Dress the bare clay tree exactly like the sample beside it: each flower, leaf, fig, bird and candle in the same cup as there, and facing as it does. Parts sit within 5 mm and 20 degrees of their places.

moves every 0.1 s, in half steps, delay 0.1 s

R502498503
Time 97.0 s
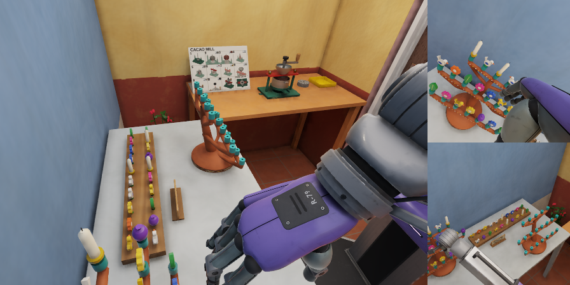C536 R518568280500600500402500482093t515490622i521603619m504605623r487605619l472601598e563529302

R501494502
R501484502e500486497
R501468502e500470497
R502456503e500458500
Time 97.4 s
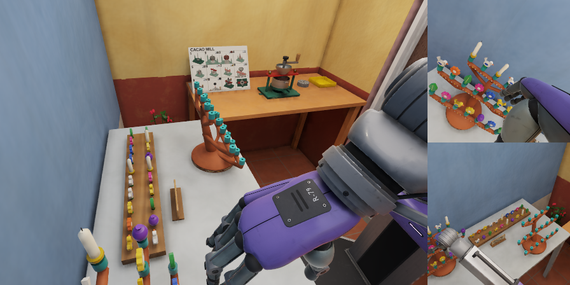C536 R518566280500600500402500482093t515490622i521603619m504605623r487605619l472601598e563528302

R501446504e498450501
R501440504e500444500
R502448503e502450499
R501454502e500456497
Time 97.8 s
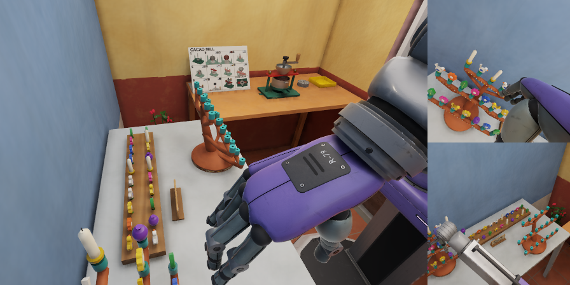C536 R518555280500600500402500482093t515490622i521603619m504605623r487605619l472601598e563518302

R501454502e500456497
R502450503e502452499
R502450503e502452499
R502450503e498454501
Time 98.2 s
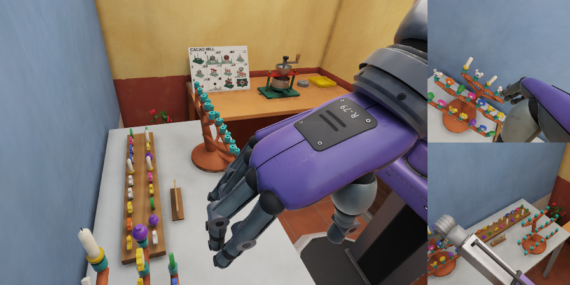C536 R518546280500600500402500482093t515490622i521603619m504605623r487605619l472601598e563508302

R500454503e499456498
R501454504e500456500
R502460503e500462500
R502470503e502472499
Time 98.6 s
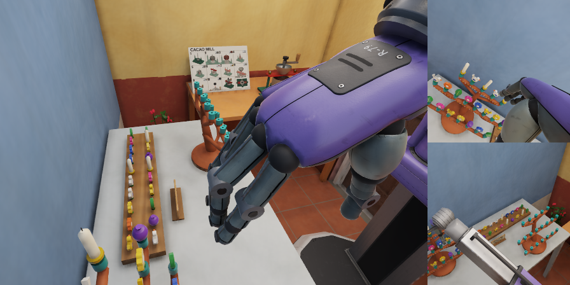C536 R518536280500600500402500482093t515490622i521603619m504605623r487605619l472601598e563499302

R501486502
hold
hold
hold
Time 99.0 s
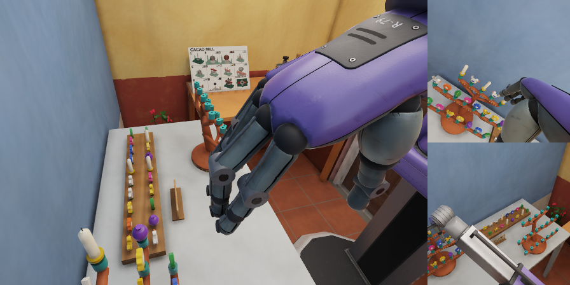C536 R518534280500600500402500482093t515490622i521603619m504605623r487605619l472601598e563495302

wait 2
Ri498500500m500487501r500495501l500499500
Ri496500500m500463495r500474502l501486506
Ri495500500m501442477r501442487l504458504
Rm502449467r503437465l508440486
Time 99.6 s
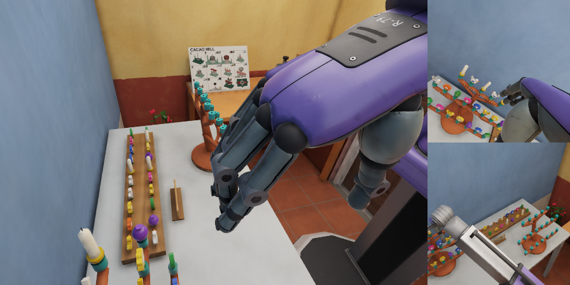C536 R518534280500600500402500482091t515490622i519603619m504589623r487596621l472598600e563495302

Rm502470471r504458462l508450469
Rm501489484r503483471l506473470
Rm501497493r501496488l503493485
Rm500499497r500499495l502498494
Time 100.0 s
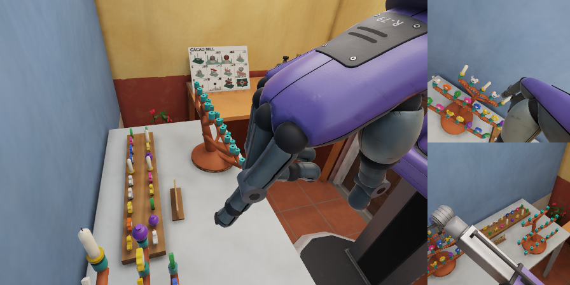C536 R518534280500600500402500482065t515490622i516603619m506537590r491533584l480534578e563495302

Rr500499498 B500498500
Rr500499498l501499497 B502491500
Rl501500498 B505480500
Rr500500499 B507468500
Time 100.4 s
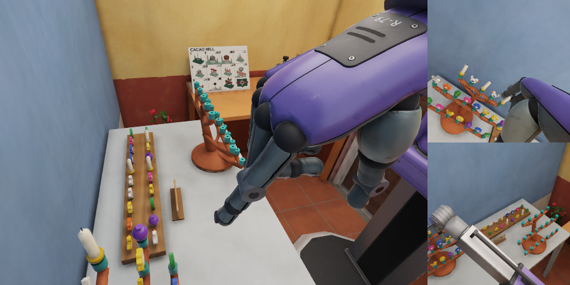C536 R518534281500600500402500482065t515490622i516603619m506536587r491531579l481532571e561495306

B509458500
B511450500
B513443499
B514437499
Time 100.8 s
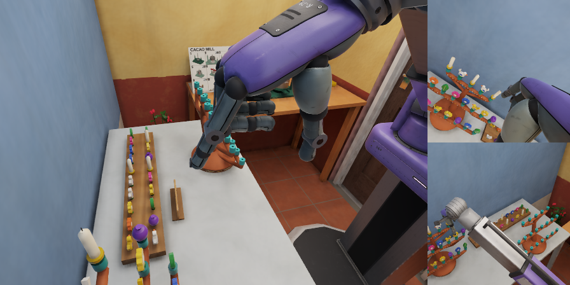C536 R511534297500600500402500482065t515490622i516603619m506536587r491531578l481532571e556495319

B515434500
B515434500
B515434499
B514437499
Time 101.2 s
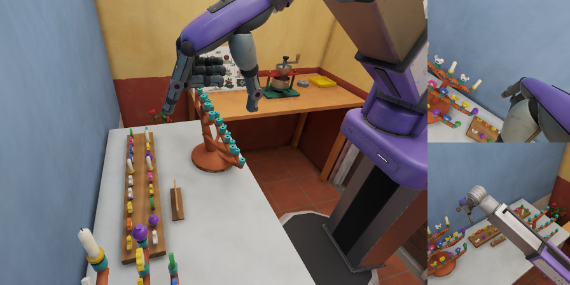C536 R500534322500600500402500482065t515490622i516603619m506536587r491531578l481532571e545495344

B512444500
B511450500
B509459500
B506470500
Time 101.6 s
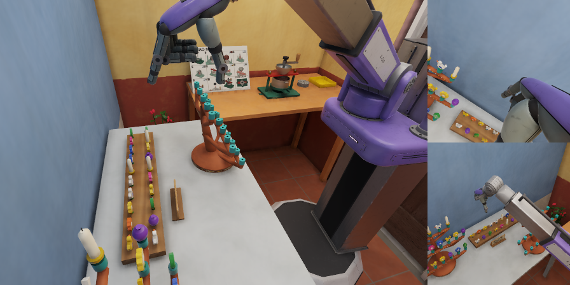C536 R490534346500600500402500482065t515490622i516603619m506536587r491531578l481532571e535495367

B504482500
B502492499
hold
hold
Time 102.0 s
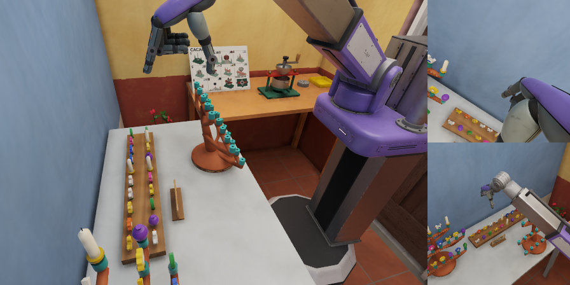C536 R486534354500600500402500482065t515490622i516603619m506536587r491531578l481532571e531495376

hold
hold
R496506515t500502500i500498501
R493516527t500506500i499495501
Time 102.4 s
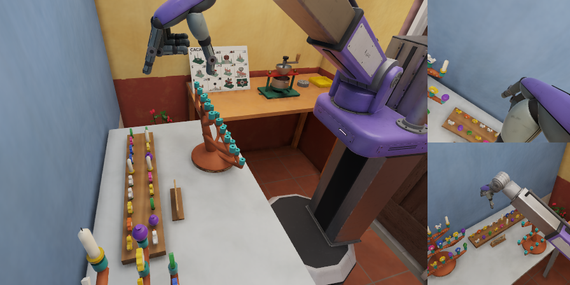C536 R486534354500600500402500482065t515490622i516603619m506536587r491531578l481532571e531495376

R484526543t500509500i499493502
R480534554t500510500i500491502
R472544567497500500500t500510500
R466550579t500511500i500493502
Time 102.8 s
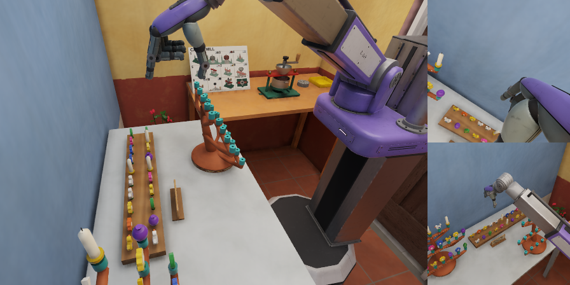C536 R483539361500600500402500482052t515499622i515596621m506536587r491531578l481532571e529500382

R461558587496498501500t500511500i500495501
R460562585494498499500t500509500i500493501
R461562587493498500500t500506500i500492501
R462562591493500500500t500504500i500490501
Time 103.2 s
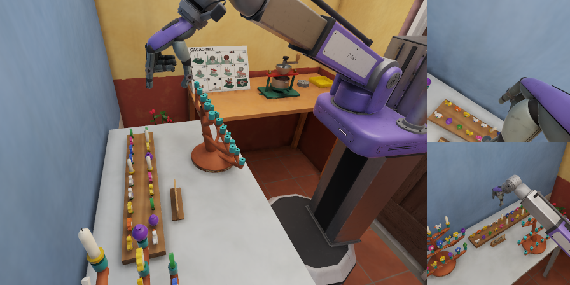C536 R476551377501600497402500481035t515512622i516588622m506536587r491531578l481532571e523511398

R464562594493500500500t500504500i500489500
R463560593494498499500t500504500i500489500
R463562593493498500500t500505500
R462564591493498500500t500506500i499495500
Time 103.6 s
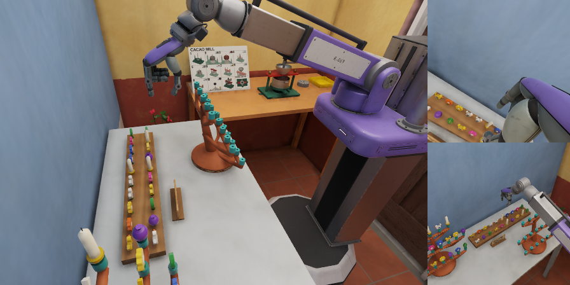C536 R468565396501600492402500480023t515517622i516574623m506536587r491531578l481532571e517522416

R462564591493498500500t500507500i499496500
R461564590493498500500t500498500i500496500
R459564591493498500500t500507498i501489498m500499498r500500498l501500499
R461560590493498500500t500503500i500501500m501500500r500500499l501500500
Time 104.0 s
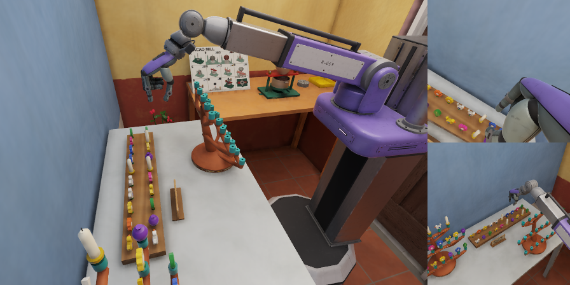C536 R459580416502599486403499478015t515522622i515568623m506536587r491531578l481532570e507538439

R462558591493500500500t500504500i500503500m500500501
R465558592493500500500
R462560591493498500500
R460562592493498500500
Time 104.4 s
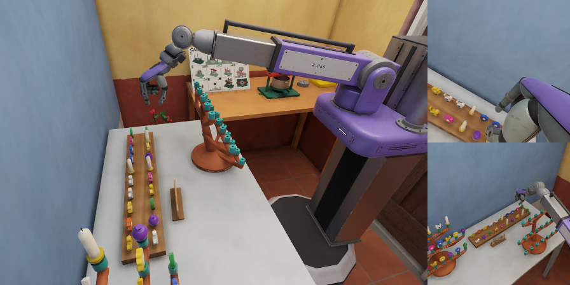C536 R451593435503598480403498477010t515527622i515568623m506536587r491531578l482532570e499549457

R461560590492498499500
R463558588493498497500
R463558586494498499500
R462560584494498499500
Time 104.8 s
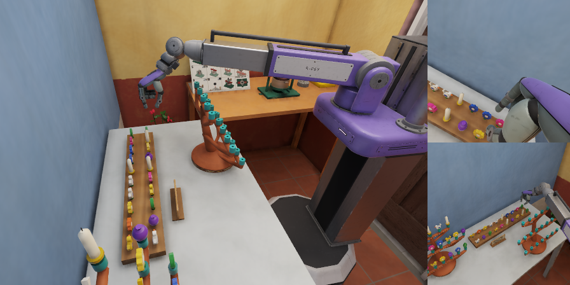C536 R443604451504597475403498475010t515527622i515568623m506536587r491531578l482532570e492558470

R463568583493500500500
R465574582494500499500
R465572572496498501500
R464568560
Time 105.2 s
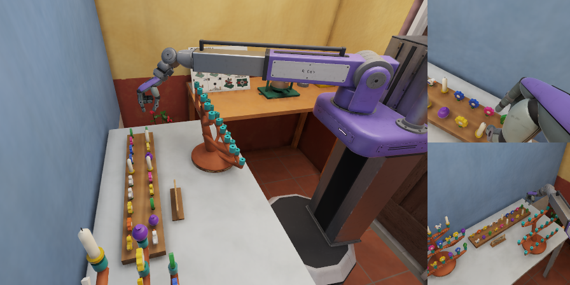C536 R435620470505595470403497474010t515527622i515568623m506536587r491531578l482532570e481574491

R470562541498500501500
R477552524
R487538509
R493524505
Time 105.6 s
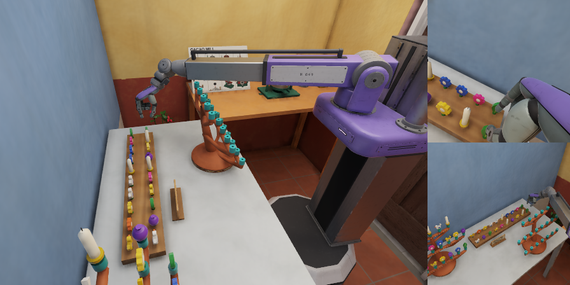C536 R429632477505595469404497473010t515527622i515568623m506536587r491531578l482532570e476583497

R498512501
hold
hold
hold
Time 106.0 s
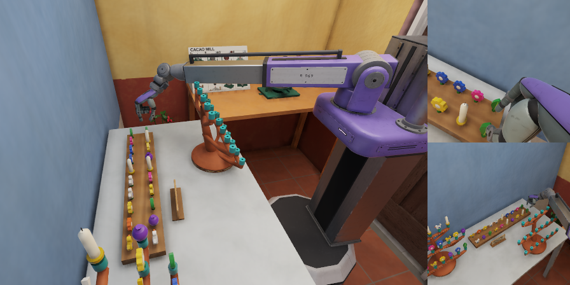C536 R428636478505595469404497474010t515527622i515568623m506536587r491531578l482532570e475587497

hold
hold
R504494499
hold
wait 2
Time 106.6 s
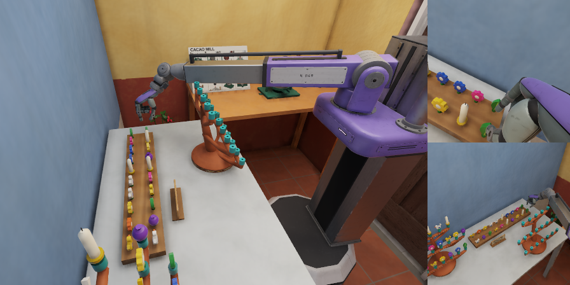C536 R428635477505595469404497474010t515527622i515568623m506536587r491531578l482532570e475586497

R500512500
R498522501
R498518501
hold
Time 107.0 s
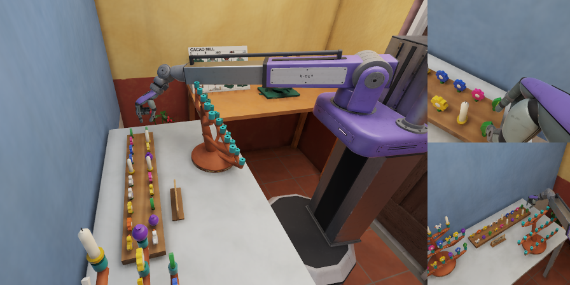C536 R428638477505595469404497474010t515527622i515568623m506536587r491531578l482532570e475589497

hold
hold
R502522499t500503500
R499546498t500505500i500499500
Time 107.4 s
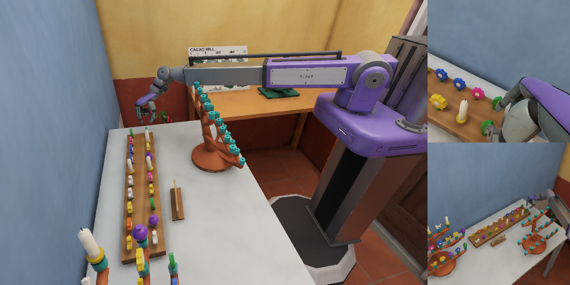C536 R427639478505595469404496474010t515527622i515568623m506536587r491531578l482532570e475589497

R499550498
R500540500t500504500i500499500
R503528500t500504500i500499500
R503520500t500504500i500499500
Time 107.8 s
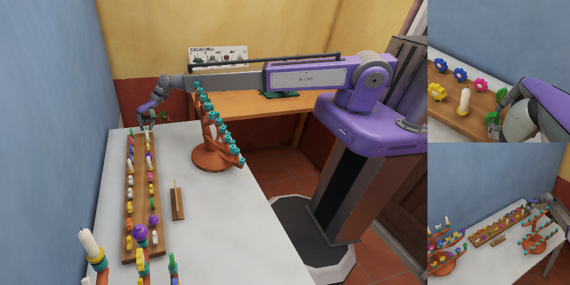C536 R427650477505595469404497474004t515533622i515567623m506536587r491531578l482532570e474599497

Rt500504500i500499500
Rt500504500i500498500
R502498499
Rt500504500i500498500
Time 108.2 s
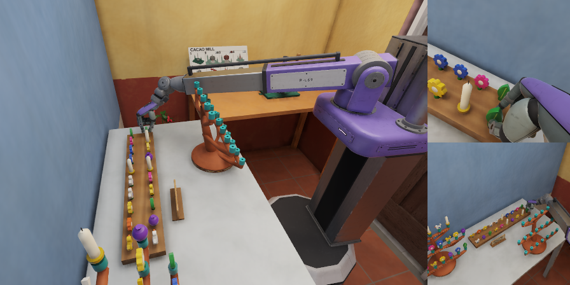C536 R427651477505595469404497474000t516537622i516565623m506536587r491531578l482532570e474600497

Rt499504500i500496499
Rt499504500i500495499
Rt499504500i500498500
Rt500503498i500503500m500500499
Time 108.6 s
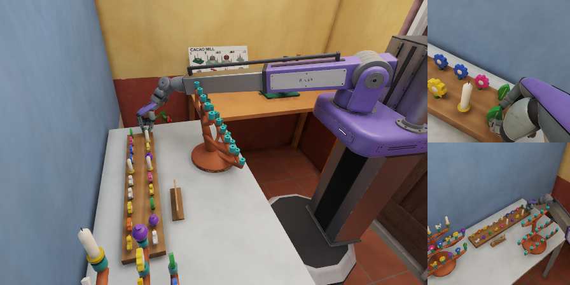C536 R427651477505595469404497474000t515539623i516562622m506537588r491531578l482532570e474600497

Rt501509495i501497499m500499496r500499498l501500498
Rt502514493i502490497m500498496r500499496l502499496
Rt501514494i501488497m500498496r500499496
Ri501490498m500498496r500499496l502499496
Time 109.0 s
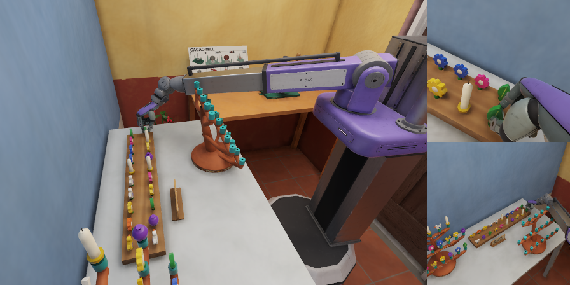C536 R427651477505595469404497474000t516541621i516562622m506536585r492530575l483532567e474600497

Rm501498496r500499496l501499496
R501492502m501498496r500499496l501499496
R503486500m500498496r500499496l501499496
R503476500m500498496r500499496l501500497
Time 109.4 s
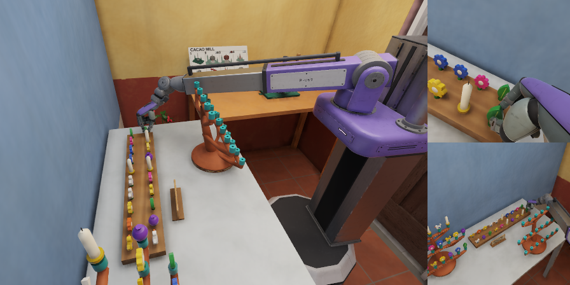C536 R427650477505595469404497474000t516541621i516561622m507535583r492529571l483530562e474600497

R503466498t501516494i502488497m500498496r500499496l501500497
R511460502m501499496r500499496
R525462511
R549466524m500499496r500500497l500501499
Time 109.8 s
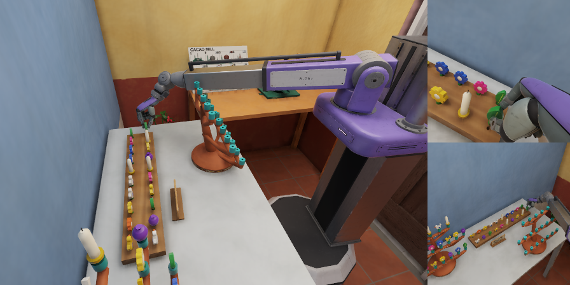C536 R428644477505595469404497474000t516541622i516561622m507535581r492528567l484530558e475595497

R573468536
R593468544
R599472549i502487497m501499496r500501497
R604472553500500500500
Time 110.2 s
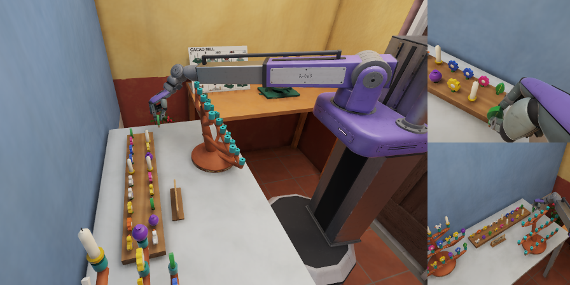C536 R444638485504595469404496474000t515542622i516562622m506534579r492528566l483531557e489589502

R608468555m500499496
R607464553500500500500t502516493m500499496
R604466553
R603468554500500500500m500499496
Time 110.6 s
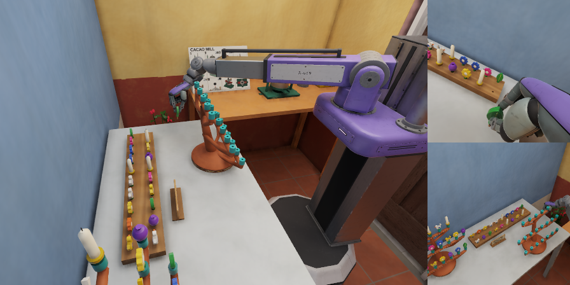C536 R468631497503595469403495474000t515541622i516561622m507534574r492529564l483531557e515582512

R602468553501500502500
R604468549m500499496
R601468545
R597466536500500500500
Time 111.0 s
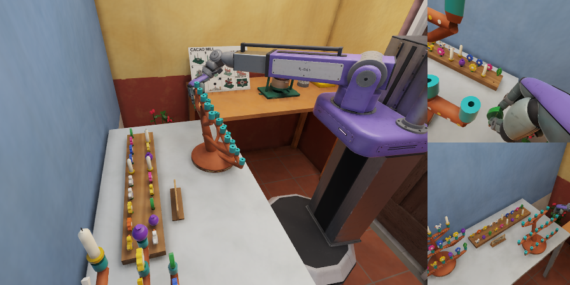C536 R487625506502595470403494475000t515541622i516561622m507533571r492529564l483531557e530578517

R593468517
R586468490
R569468463
R553472447
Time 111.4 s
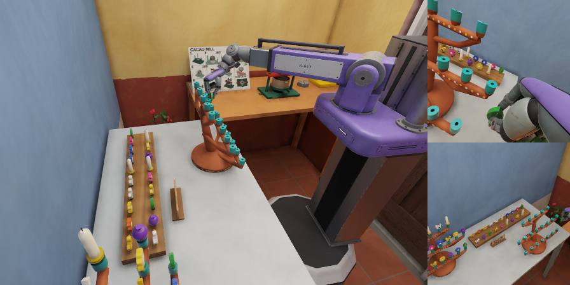C536 R505618507501595470403493475000t515541622i516561622m507533570r492529564l483531557e548572519

R538482443497500500500
R525496453
R514510468
R507514483499498498500
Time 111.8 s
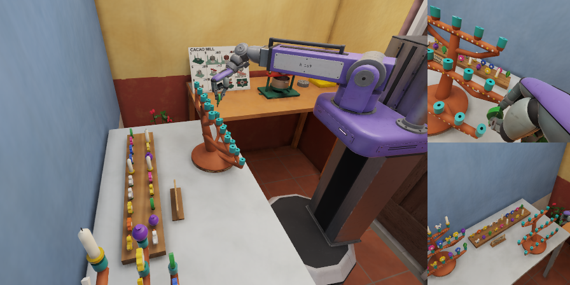C536 R512616497501595469403493476000t515541622i516561622m507533570r492529564l483531557e557569509

hold
hold
hold
hold
Rt503517493i501489497
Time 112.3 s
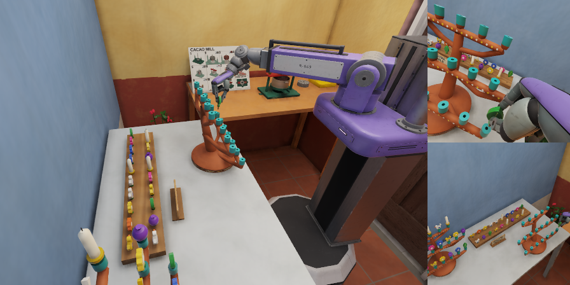C536 R512617495502595469403493475000t515541622i516561622m507533570r492529564l483531557e558571507

R500500500
R499502498
hold
hold
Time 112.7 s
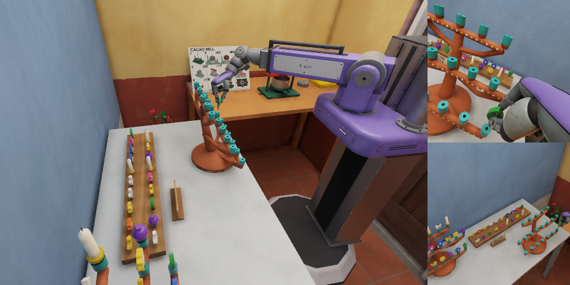C536 R512618495502595469403493475000t515541622i516561622m507533570r492529564l483531557e558571507

hold
R501500502
R500506500
R502510499
R500512497
R502512499
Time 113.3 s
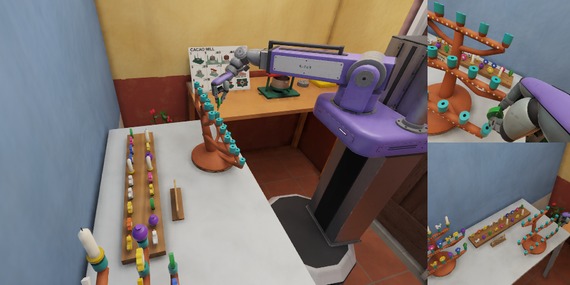C536 R512619495502595469403493475000t515541622i516561622m507533570r492529564l483531557e558572507

R502512499
R502512499
R500512497
R499512498
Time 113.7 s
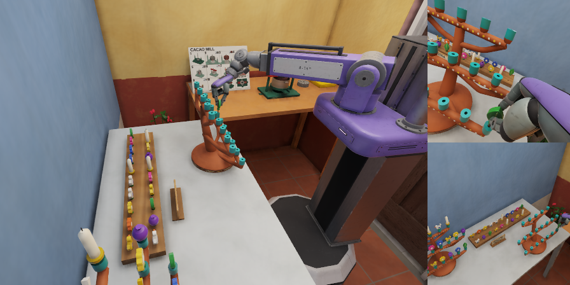C536 R512622495502595469403493475000t515541622i516561622m507533570r492529564l483531557e558574507

R499512498
R499512498
R499512498
R498512501
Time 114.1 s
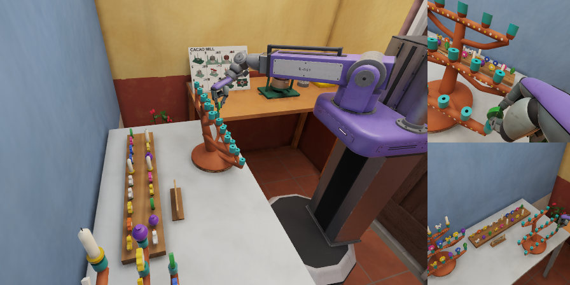C536 R512624495502595469403493475000t515541622i516561622m507533570r492529564l483531557e557576507

hold
R500502500
hold
hold
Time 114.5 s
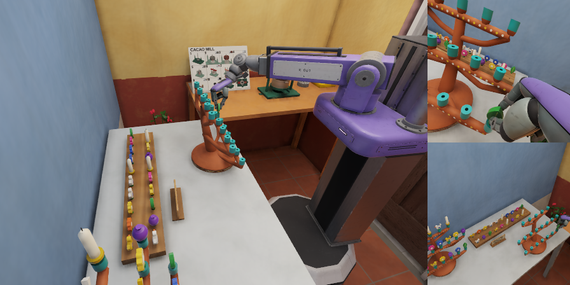C536 R512626495502595469403493475000t516541622i516561622m507533570r492529564l483531557e557578507

hold
R500502500t502510497i501494499r500500499
Rt500501500i500499500r500500499l501500500
Rt500499500i500501500r499500500l500500499
Rr499500500l500500501
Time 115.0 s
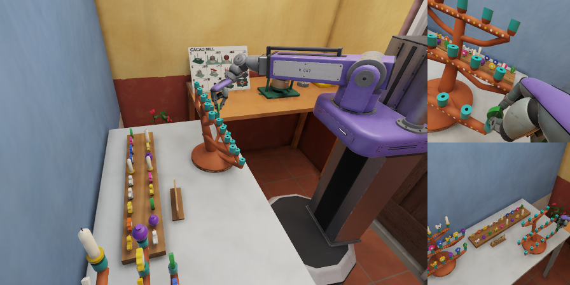C536 R512626495502595469403493475000t516541623i516562622m507533570r492529565l483531557e557578507

Rt500499499i500501500r500500499l500500501
Rr501500500
R500490500t500496500i499504501
R497478500t500489500i499508501m500501508r499501506l500501504
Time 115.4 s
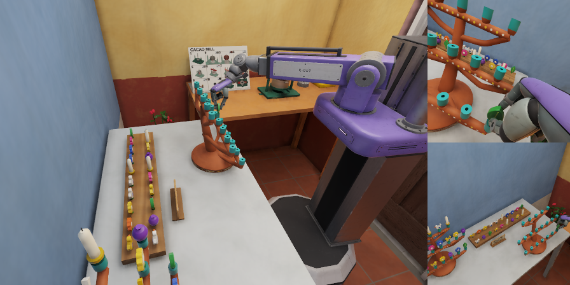C536 R512626495502595469403493475000t516539622i516563622m507533570r493529565l483531557e557578507

R496464498t499487500i499510501m500501506r499501507l500500505
R496456498t500489500m500502511r499501504l500501509
R494448499t500494500i500503500m500502506r499502507l499501507
R488442497501496502500i500499500m500503505r500501503l500500504
